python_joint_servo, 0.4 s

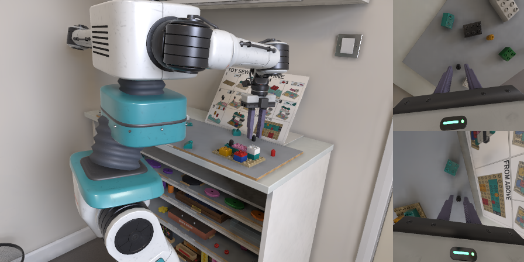R joints 86 -9 -103 46 -85 78 -26, 535 59 34, 0 0 -100, 99 -15 0, 32. L joints 91 107 -104 98 -92 78 -29, 262 606 48, 0 0 -100, -35 -94 0, 38. Torso joints 354. Base. Camera -243 -771 395, 50 81 -30, 86 -51 5
right.servo_j([1.495, -0.158, -1.789, 0.809, -1.476, 1.369, -0.457])
right.gripper.move(0.032)
left.servo_j([1.595, 1.875, -1.813, 1.718, -1.608, 1.356, -0.508])
left.gripper.move(0.038)
torso.move(0.354)
base.move(0.000, 0.000, 0.000)

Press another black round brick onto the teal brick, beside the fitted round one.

right.servo_j([1.490, -0.158, -1.794, 0.812, -1.481, 1.360, -0.453])
right.gripper.move(0.000)
